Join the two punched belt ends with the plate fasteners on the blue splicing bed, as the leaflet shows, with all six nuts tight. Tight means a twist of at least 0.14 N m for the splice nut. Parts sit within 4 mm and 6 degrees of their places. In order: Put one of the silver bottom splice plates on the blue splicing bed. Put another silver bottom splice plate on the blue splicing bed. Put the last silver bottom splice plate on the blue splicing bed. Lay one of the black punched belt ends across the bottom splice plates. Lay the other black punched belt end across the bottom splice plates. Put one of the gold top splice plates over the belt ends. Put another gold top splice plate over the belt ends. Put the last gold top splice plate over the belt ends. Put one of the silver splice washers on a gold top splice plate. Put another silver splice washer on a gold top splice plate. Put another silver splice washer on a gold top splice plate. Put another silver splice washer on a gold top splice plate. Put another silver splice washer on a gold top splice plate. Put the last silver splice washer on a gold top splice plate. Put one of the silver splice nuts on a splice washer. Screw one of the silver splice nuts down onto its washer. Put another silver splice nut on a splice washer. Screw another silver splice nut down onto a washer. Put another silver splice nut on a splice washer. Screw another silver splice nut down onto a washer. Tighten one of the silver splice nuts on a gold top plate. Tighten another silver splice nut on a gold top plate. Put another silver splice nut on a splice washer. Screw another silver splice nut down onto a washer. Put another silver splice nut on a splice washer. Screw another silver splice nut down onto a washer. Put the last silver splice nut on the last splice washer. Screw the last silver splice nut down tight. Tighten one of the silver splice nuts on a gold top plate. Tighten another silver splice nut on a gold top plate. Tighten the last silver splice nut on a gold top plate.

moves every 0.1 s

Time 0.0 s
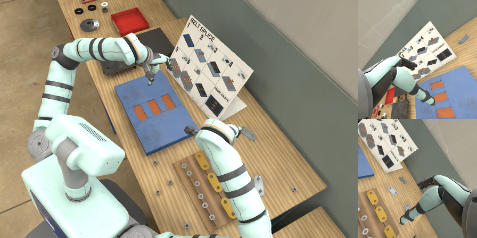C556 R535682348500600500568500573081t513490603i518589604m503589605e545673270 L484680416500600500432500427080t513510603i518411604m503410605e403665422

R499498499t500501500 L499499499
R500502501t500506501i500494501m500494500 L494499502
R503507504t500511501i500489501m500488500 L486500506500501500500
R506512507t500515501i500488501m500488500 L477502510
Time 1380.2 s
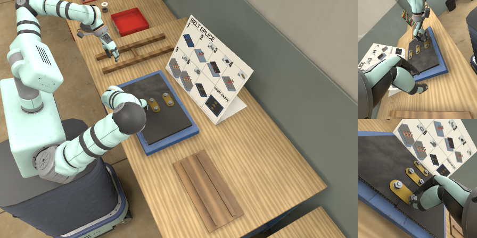C556 R460745420499600500594501534006t513526604i514551605m506538552e463655357 L425722481500600500421501562017t513481604i513439605m505463562e336678511

R499498499499550499500
R499498499499542499500
R499498499500532499500
R499498499500518499500
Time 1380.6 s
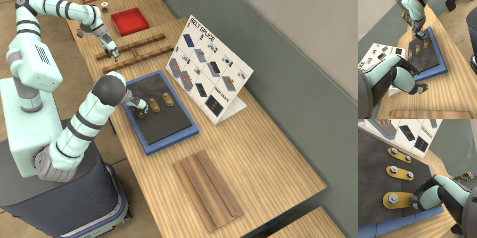C556 R460745420499600500596501472006t513526604i514551605m506538552e450650373 L425722481500600500421501562017t513481604i513439605m505463562e336678511

hold
hold
Rt503509497i501491497
Rt501504499i500496499
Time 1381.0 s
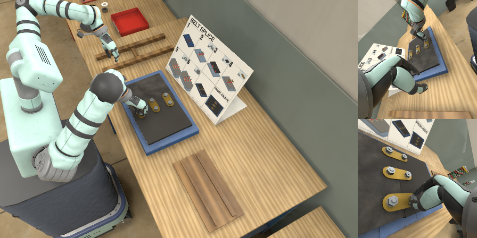C556 R460745420500600500594500467006t513526604i514551605m506538552e448650375 L425722481500600500421501562017t513481604i513439605m505463562e336678511

R499499500t500499500i500501500
Ri500501500
Rt500498500i500501500
Rt500497500i500502500
Rt500495500i500505500
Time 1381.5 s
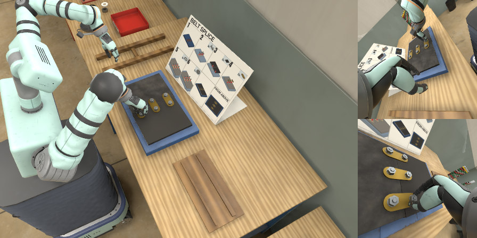C556 R459745420500600500594500467010t513524604i513554606m506538552e448650375 L425722481500600500421501562017t513481604i513439605m505463562e336678511

Rt500494500i500509499m500499504
Rm500498506
Rt500497500i499504500m500500506
R500498498500499500500m500500505
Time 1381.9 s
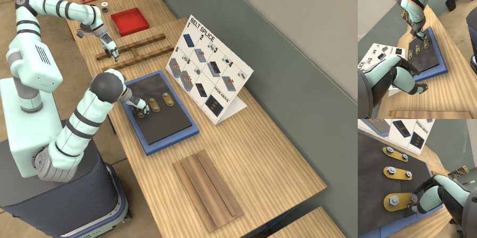C556 R459745420500600500594500467018t513519604i513561605m506537557e448650375 L425722481500600500421501562017t513481604i513439605m505463562e336678511

R500498498500490500500m500500504
R499499499500479500500i500499500m500499503
R499499498500466500500
R500499498501455501500m500500501e535514460
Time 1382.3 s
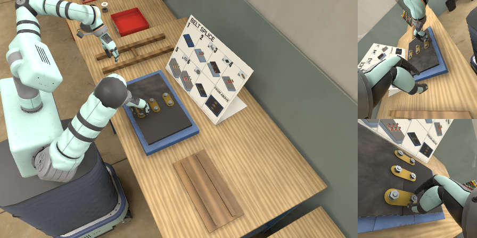C556 R459745420500600499600500498019t513518604i513561605m506536562e454650369 L425722481501600499421501562017t513481604i513439605m505463562e336678511

R500499498501449501500
R500499498501448500500
R500499499501449500500
R499499498501449500500
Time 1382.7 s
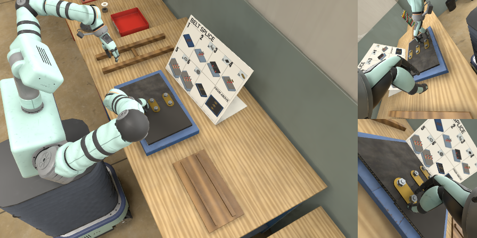C556 R459745420500600499573501569019t513518604i513561605m506536562e469661347 L425722481501600500421501562017t513481604i513439605m505463562e336678511

R499499498501451500500e513520459
R500499498500453501500
R500499498500456501500
R499498500501461501500i501496500e507514489
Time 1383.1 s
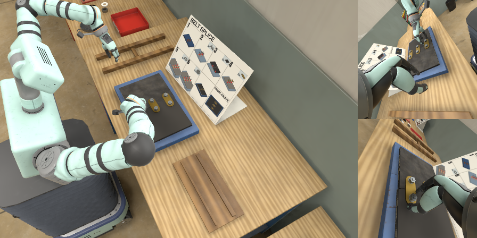C556 R460745419500600499510501600021t513518604i511566606m506537562e472665333 L425722481500600500421501562017t513481604i513439605m505463562e336678511

R498498500501463501500i502493499e516537488
R495499499501458501500i502492499e519550492
R497499498500452501500i501495499e517551503
R499499499500449501500i501498500e513542517
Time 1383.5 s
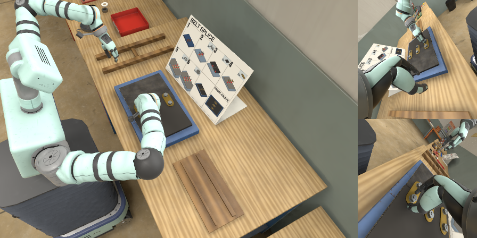C556 R460745419501600499449501586018t513518604i513560605m506537562e479683331 L425722480501600500421501562017t513481604i513439605m505463562e336678511

R500499500500448501500i500501500e508531529
R499499500500455501500e504521532
R497498500500465501500e501514528
R497499498500478501500e501512520
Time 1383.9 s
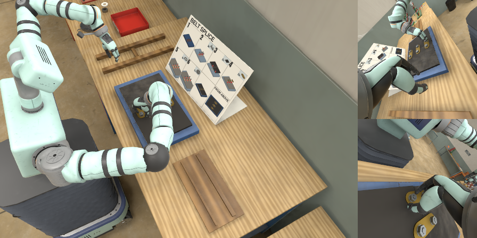C556 R460745420500600501407500535018t513518604i513560605m506537562e481692342 L425722481500600500421501562017t513481604i513439605m505463562e336678511

hold
hold
hold
R499499499
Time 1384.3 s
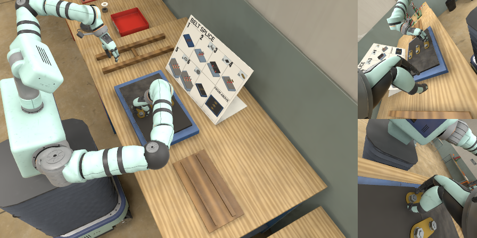C556 R460745420499600500404499528018t513518604i513560605m506537562e481693344 L425722481500600500421501562017t513481604i513439605m505463562e336678511

Rt500504500i500497500
hold
R500499498t500504500i500497500
Rt500504500i500497500
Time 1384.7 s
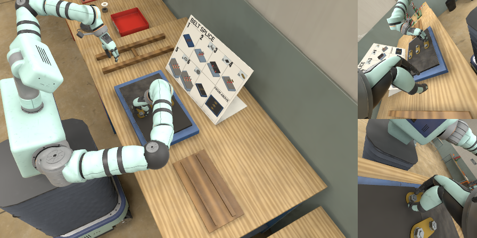C556 R460745420499600500404499529013t513522604i513558605m506537562e481693344 L425722481500600500421501562017t513481604i513439605m505463562e336678511

Ri500497500
Rt500503500
Rt500503500i500497500
Rt500503500i500497500
Rt500503500
Rt500504500
R500498499500505499500t500501500i500499500
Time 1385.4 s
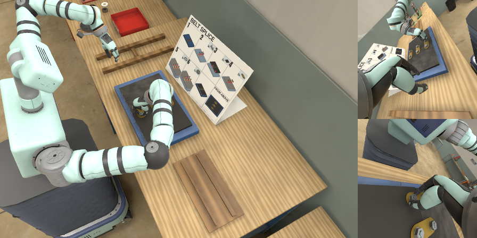C556 R460745420499600500404499529006t513526604i513554605m506537562e481693344 L425722481500600500421501562017t513481604i513439605m505463562e336678511

R500498499500513500500t501506498i501494498m500500499
R499499499500523500500t501510496i502489496m500500497
R499499498500531500500t501512496i502487496
R499499498500538500500m500500497
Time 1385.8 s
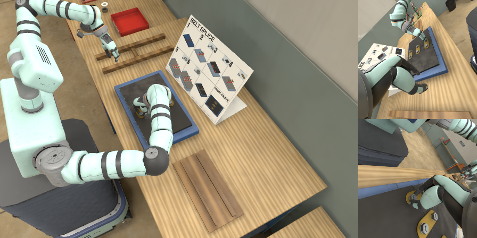C556 R460745420500600500415500553005t513527604i514552604m506537560e481692336 L425722481500600500421501562017t513481604i513439605m505463562e336678511

R499499498500543500500i501489497m500500497e494477478
R499499499500545500500
R500499499500545499500m500500497
R499499499500542500500
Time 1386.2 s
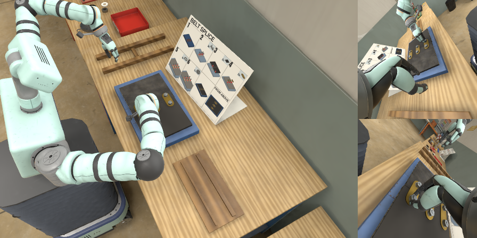C556 R460745420500600499473501596005t512528604i513552605m506537557e477678330 L425722481500600500421501562017t513481604i513439605m505463562e336677511

R499499498501539500500
R499499498501534500500t503512496m500500498
R499499499500530500500
R500498499500525499500
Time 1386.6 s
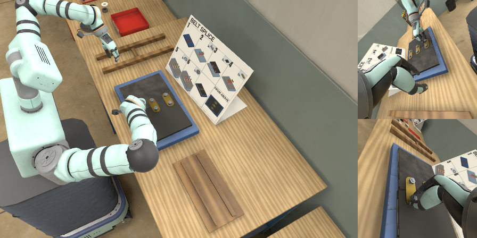C556 R459745420499600500525500597004t512528604i513552605m506537554e475670332 L425722481500600500421501562017t513481604i513439605m505463562e336678511

R500498499500521499500m500501499
R500498499500517499500
R500498499500515499500
R500498499500513499500
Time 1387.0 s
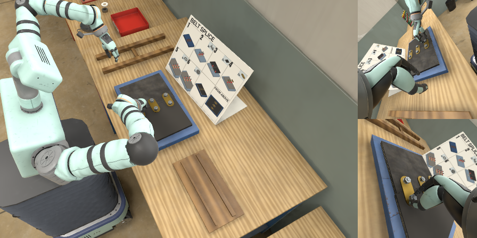C556 R460745420500600500551500586005t513528604i513552605m506538553e474669337 L425722481500600500421501562017t513481604i513440605m505463562e336678511

R500498500500512500500e496493513
R500498500500511500500
R499498499500510500500
R499498499500509500500
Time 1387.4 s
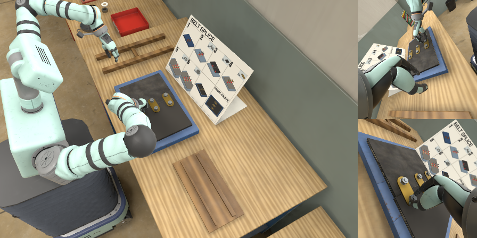C556 R460745420500600501563500577005t513527604i513552605m506538553e473666341 L425722481500600500421501562017t513481604i513440605m505463562e336678511

R500499499499509499500
R500498499499508499500
R500498499500507500500
R500499499500507500500
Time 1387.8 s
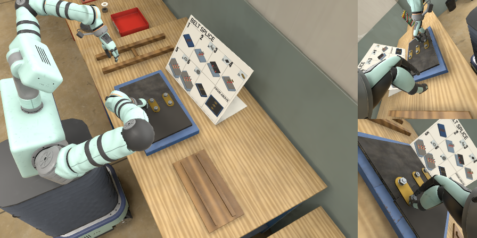C556 R460745420500600500573500569005t513527604i513552605m506538553e471664345 L425722481501600500421501562017t513481604i513440605m505463562e336678511

R500498498500507500500
R499498498500507500500
R499499499500507500500
R499498499500506500500
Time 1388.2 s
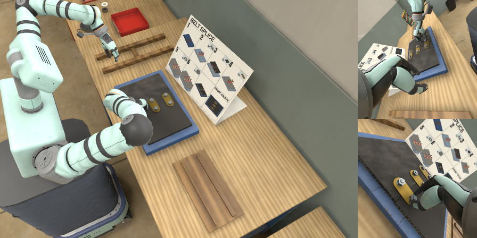C556 R460745420500600500580500559005t513527604i513552605m506538553e470663348 L425722481500600500421501562017t513481604i513439605m505464562e336678511

R499498499500506500500
R500499499500505500500
hold
hold
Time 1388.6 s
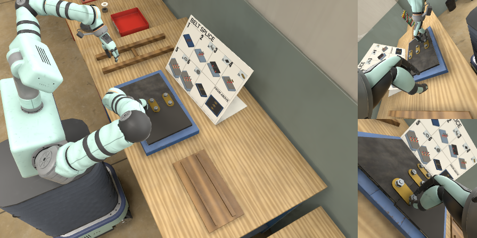C556 R460745420500600500584500554005t512527604i514552605m506538553e469662350 L425722481500600500421501562017t513481604i513439605m506464562e336678511

hold
hold
hold
R499498499500503500500
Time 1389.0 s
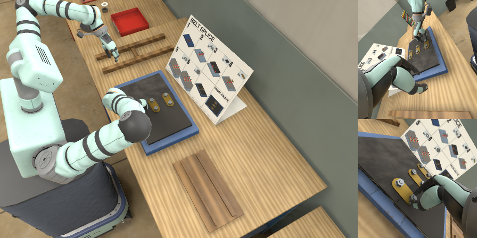C556 R460745420500600500584500554005t512527604i514552605m506538553e469662350 L425722481500600500421501562017t513481604i513439605m506464562e336678511

R499498499500506500500t503514496i501489496
R499498499500507500500
R499498499500507500500
R499498499500507500500
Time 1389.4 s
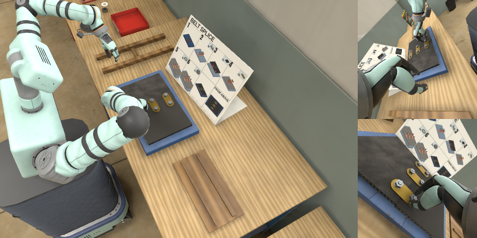C556 R459745420500600500588501547005t512527604i513552605m506538553e468660353 L425722481500600500421501562017t513481604i513439605m505464562e336678511

R499498499500507499500
R499498499500507499500
R499498499500506500500
R500499499500506500500
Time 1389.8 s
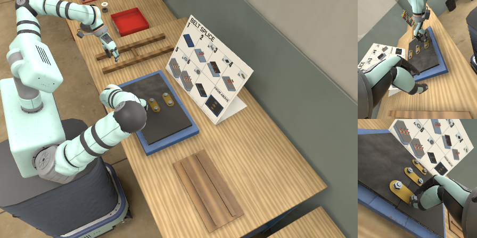C556 R459745420500600500593500536005t512528604i513552605m506538553e465658356 L425722481500600500421501562017t513481604i513439605m505464562e336678511

R500499499501506500500
R499498499500506500500t505514495m500500499
R499499499500506500500
R500499499500506500500
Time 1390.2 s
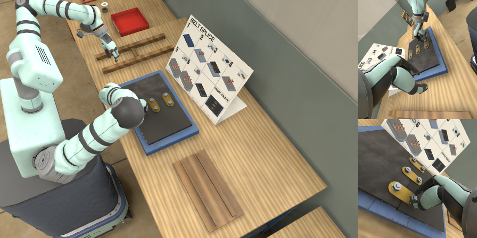C556 R459745420500600500596500529005t512528604i513552605m506538553e464657359 L425722481500600500421501562017t513481604i513439605m505464562e336678511

R500498499500506500500
R499498499500506500500
R500499499500505500500
R500499498500505500500
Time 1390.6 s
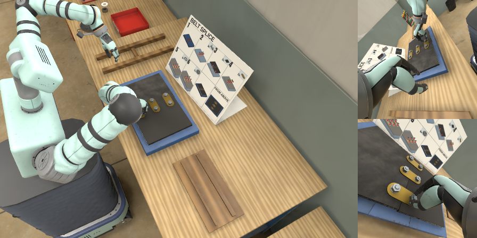C556 R459745420500600500598500519005t512528604i513552605m506538552e462656361 L425722481500600500421501562017t513481604i513440605m505464562e336678511

R499498498500505500500
R499498499500505500500
R499498499500505500500
R500498499500504500500
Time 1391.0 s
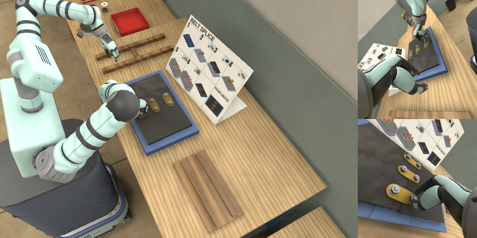C556 R459745420500600500599500513005t513528604i513552605m506538552e460655363 L425722481500600500421501562017t513481604i513440605m505463562e336678511

R500498499500504500500
R500498499500505500500
R500498499500505500500
hold
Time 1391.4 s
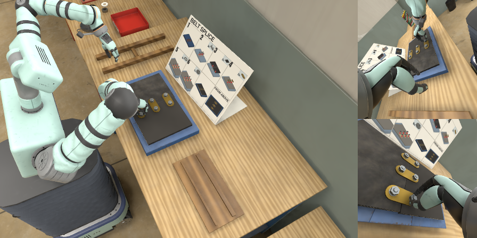C556 R459745420499600499600501505005t512528604i513552605m506538552e459654365 L425722481500600500421501562017t513481604i513440605m505463562e336678511

hold
hold
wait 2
R500498499501502500500t506515495i502488496
R500498499501504500500
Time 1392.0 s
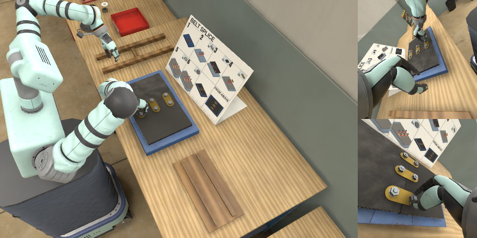C556 R459745420499600500600501503005t512527604i514552605m506538552e459654365 L425722481500600500421501562017t513481604i513440605m505463562e336678511

R500498499500505499500
R500499499500505499500
R500499499500505500500
R500498499500505500500
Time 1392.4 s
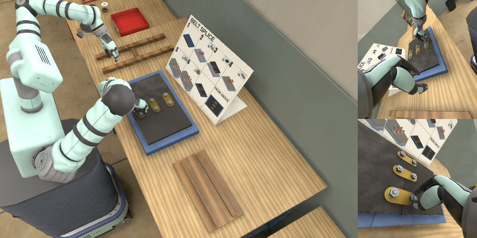C556 R459745420500600500600500496005t512527604i514552605m506538552e457654367 L425722481500600500421501562017t513481604i513440605m505463562e336678511

R500498498500505500500
R500499498500505500500
R500499499500504500500
R500499499500504500500
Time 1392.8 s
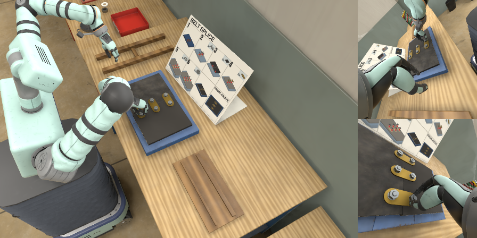C556 R459745420500600500599500489005t512527604i514552605m506538552e456653369 L425722481500600500421501562017t513481604i513440605m505463562e336678511

R500499499500504500500t508515495i501487496
R500499499500503500500
R500499499500503500500
R500499499500504500500
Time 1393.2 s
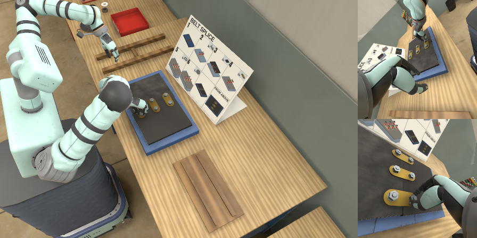C556 R459745420500600500599500485005t512527604i514552605m506538552e455653370 L425722481500600500421501562017t513481604i513440605m505464562e336678511

R500499499500504500500
R500499499500504500500
hold
hold
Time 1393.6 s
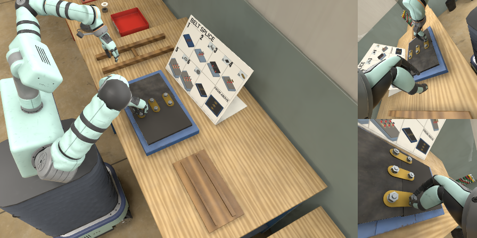C556 R460745420500600500598500481005t512527604i514552605m506538552e454653371 L425722481500600500421501562017t513481604i513440605m505463562e336678511

hold
hold
hold
hold
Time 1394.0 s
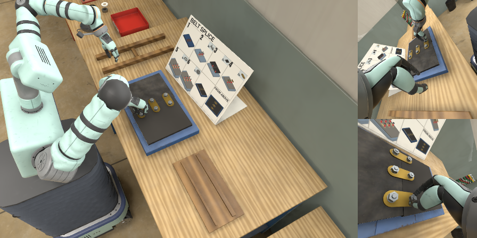C556 R460745420500600500598500481005t513527604i514552605m506538552e454653371 L425722481500600500421501562017t513481604i513440605m505463562e336678511

hold
hold
hold
hold
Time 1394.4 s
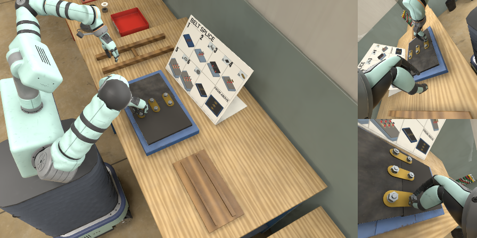C556 R460745420500600500598500481005t513527604i514552605m506538552e454653371 L425722481500600500421501562017t513481604i513440605m505463562e336678511

hold
hold
hold
hold
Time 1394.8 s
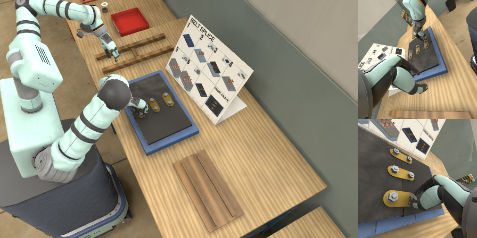C556 R460745420500600500598500481005t513527604i514552605m506538552e454653371 L425722481500600500421501562017t513481604i513440605m505463562e336678511

hold
hold
hold
hold
